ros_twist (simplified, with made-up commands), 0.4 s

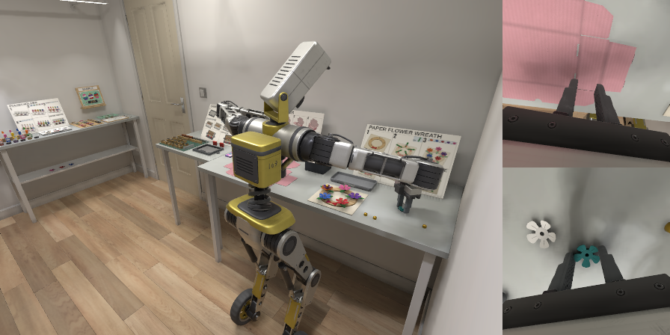R 436 -380 17, 0 0 -100, -61 -79 0, 38. L 306 248 118, 0 0 -100, 6 -100 0, 27. Base. Camera -697 -687 672, 60 69 -40, 74 -67 -4

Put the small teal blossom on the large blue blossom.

right_twist: {linear: {x: 0.001, y: 0.003, z: 0.030}, angular: {x: -0.01, y: 0.00, z: 0.00}}
right_gripper: {position: 0.028}
left_twist: {linear: {x: 0.000, y: 0.000, z: 0.000}, angular: {x: 0.00, y: 0.00, z: 0.00}}
left_gripper: {position: 0.027}
cmd_vel: {linear: {x: 0.000, y: 0.000}, angular: {z: 0.000}}
